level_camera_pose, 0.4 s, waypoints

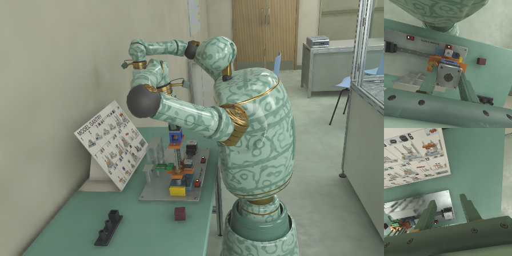R -269 406 1514, -1 100 -1, 14 1 99, 50. L -99 431 1125, 21 98 -3, -15 0 -99, 41. Base. Camera 704, -3 37 93, 100 8 0
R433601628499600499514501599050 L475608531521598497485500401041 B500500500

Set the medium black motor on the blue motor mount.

R433601628500600500515500599050 L475607531521598497485500401056
